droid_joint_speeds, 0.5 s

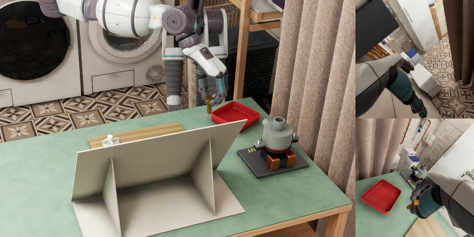R joints 86 46 -77 110 60 -57 25, 692 -67 129, 0 0 -100, 76 65 0, 14, tips 21 41 152, 33 71 153, 10 80 155. L joints 35 46 37 87 49 -95 -27, 572 775 199, 0 0 -100, -100 0 0, 119, tips 21 13 152, 30 -130 154, 6 -130 154. Torso joints 514. Camera 2231 -368 1035, -84 11 -53, 12 99 2

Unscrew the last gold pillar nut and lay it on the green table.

[-0.15, 0.06, -0.07, 0.03, -0.28, 0.08, 0.23, 1.00, -0.004, -0.017, 0.006, 0.002, 0.010, 0.005, 0.000, 0.006, 0.002, 0.00, 0.00, 0.00, 0.01, 0.00, 0.00, 0.00, 0.00, 0.000, 0.000, 0.000, 0.000, 0.000, 0.000, 0.000, 0.000, 0.000, 0.001]
